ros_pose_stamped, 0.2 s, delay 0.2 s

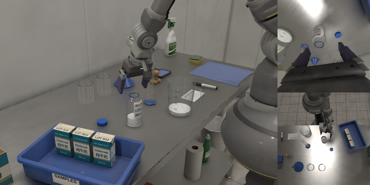R 484 145 183, 33 -14 -93, 37 93 0, 94. Camera -103 870 594, 55 -72 -42, -79 -61 1
pose: {position: {x: 0.4842, y: 0.1445, z: 0.1833}, orientation: {x: 0.186, y: 0.965, z: -0.037, w: 0.180}}
gripper: {position: 0.0939}

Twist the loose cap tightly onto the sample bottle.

pose: {position: {x: 0.4867, y: 0.1484, z: 0.1851}, orientation: {x: 0.148, y: 0.975, z: -0.027, w: 0.165}}
gripper: {position: 0.0940}
